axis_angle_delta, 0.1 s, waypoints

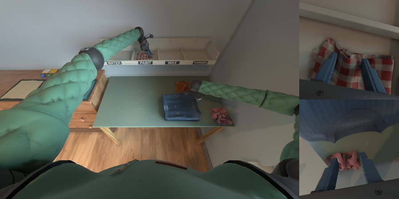R 660 -431 926, 0 -47 -88, 100 0 0, 41. L 1073 -10 1119, 0 -47 -88, -100 0 0, 46. Base. Head 0 52. Camera 142 -5 1620, 61 0 -79, 0 -100 0

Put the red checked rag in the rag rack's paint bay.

right position: 0.0 0.0 0.0; rotation: 0.73 0.11 -0.67 0.2
left position: 0.0 0.0 -0.2; rotation: 0.10 0.14 0.99 0.5; gripper: 5.4
base: 0.0 0.0 0.0
